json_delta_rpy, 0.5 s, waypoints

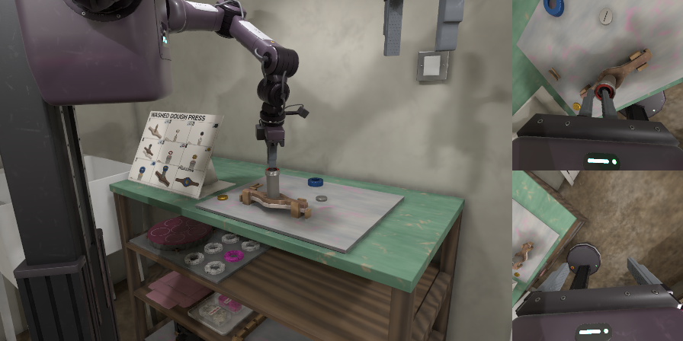R 475 -254 1276, 0 0 -100, 0 -100 0, 110. L 373 278 996, 0 25 -97, 0 -97 -25, 15. Camera 211 -698 1253, 11 95 -27, 99 -13 -4

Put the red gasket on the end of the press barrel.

{"right": {"position": {"x": 0.0, "y": 0.1, "z": 0.1}, "rotation": {"roll": 0.1, "pitch": 0.0, "yaw": -0.1}}, "left": {"position": {"x": -0.3, "y": 3.8, "z": -10.4}}}
